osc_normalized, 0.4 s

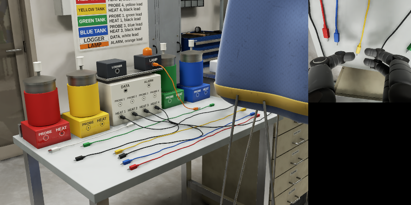R 508 -720 47, -4 -17 -98, 100 -4 -3, 22, tips 0 -23 159, 15 21 160, -15 22 161. Base. Camera -270 896 575, 62 -73 -28, -77 -64 -3

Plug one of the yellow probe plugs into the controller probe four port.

[-0.002, 0.003, -0.043, 0.003, 0.002, -0.020, 0.70, 0.000, 0.000, 0.000, 0.000, 0.000, 0.000, 0.000, 0.000, 0.000, 0.000, 0.000, 0.000]
